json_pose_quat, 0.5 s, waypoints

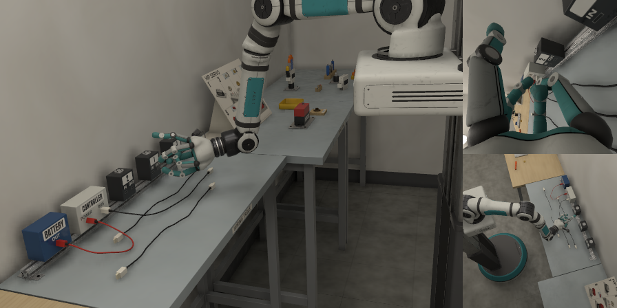R 719 -129 116, 89 42 -17, -37 46 -81, 72, tips 0 -91 147, -12 3 126, 11 16 146, 13 -17 93, -19 -6 147. Base. Camera 141 1142 610, 26 -91 -33, -96 -25 -7
{"arm": {"position": [0.719, -0.129, 0.116], "rotation": [0.622, -0.494, 0.585, -0.165], "gripper": 0.072, "thumb": [0.000, -0.091, 0.147], "index": [-0.012, 0.003, 0.126], "middle": [0.011, 0.016, 0.146], "ring": [0.013, -0.017, 0.093], "little": [-0.019, -0.006, 0.147]}, "base": [0.000, 0.000, 0.000]}

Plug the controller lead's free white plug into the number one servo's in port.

{"arm": {"position": [0.719, -0.126, 0.116], "index": [-0.012, 0.003, 0.125], "middle": [0.012, 0.016, 0.147], "little": [-0.020, -0.006, 0.146]}, "base": [-0.004, -0.033, 0.000]}
